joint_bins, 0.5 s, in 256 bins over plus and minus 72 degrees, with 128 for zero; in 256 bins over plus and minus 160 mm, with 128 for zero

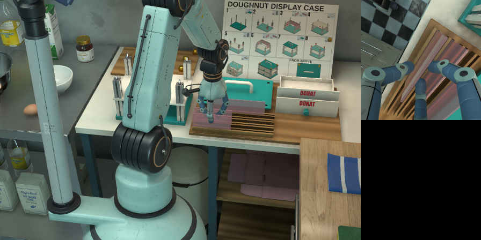R joints 19 17 122 5 35 -22, 367 -130 76, 0 1 -100, 100 -2 0, 25, tips 0 -20 147, 18 10 147, -18 10 147. Torso joints 280. Base. Camera -945 -283 1088, 77 15 -61, 17 -99 -3

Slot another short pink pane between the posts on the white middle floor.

128 129 128 128 127 128 26 128 133 128 124 126 128 132 126 128 128 128 128 128
